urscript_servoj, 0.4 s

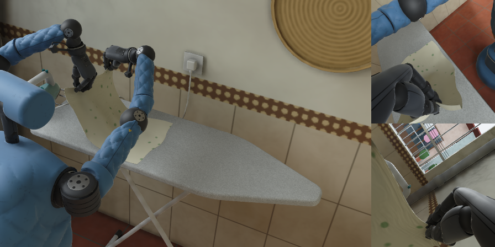R joints 113 2 -56 32 115 -68 -68, 731 48 1072, 30 47 -83, -6 88 48, 0, tips 15 40 124, 24 52 125, 6 50 125, -13 47 121. L joints 131 14 -76 73 114 -102 -21, 524 50 1075, 0 40 -92, -3 91 40, 0, tips 13 -42 124, 24 -48 124, 6 -54 126, -13 -50 122. Torso joints 177. Camera -645 -861 1930, 77 31 -56, 42 -91 7
servoj([1.9689, 0.0355, -0.9708, 0.5642, 1.9987, -1.1851, -1.1836]) # right
rq_move(255) # right
set_thumb([0.015, 0.040, 0.124]) # right
set_index([0.024, 0.052, 0.125]) # right
set_middle([0.006, 0.050, 0.125]) # right
set_ring([-0.013, 0.047, 0.121]) # right
servoj([2.2791, 0.2444, -1.3333, 1.2746, 1.9928, -1.7855, -0.3589]) # left
rq_move(255) # left
set_thumb([0.013, -0.042, 0.124]) # left
set_index([0.024, -0.048, 0.124]) # left
set_middle([0.006, -0.054, 0.126]) # left
set_ring([-0.013, -0.050, 0.122]) # left
set_torso([0.177])

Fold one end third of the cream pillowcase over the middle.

servoj([1.8962, 0.1140, -1.0553, 0.7584, 2.0024, -1.0905, -1.1189]) # right
set_thumb([0.021, 0.072, 0.109]) # right
set_index([0.022, 0.031, 0.116]) # right
set_middle([0.006, 0.041, 0.120]) # right
servoj([2.2243, 0.2738, -1.3615, 1.3822, 1.9516, -1.7411, -0.3158]) # left
set_thumb([0.021, -0.074, 0.109]) # left
set_index([0.023, -0.033, 0.117]) # left
set_middle([0.006, -0.042, 0.119]) # left
set_ring([-0.013, -0.047, 0.121]) # left
set_torso([0.174])
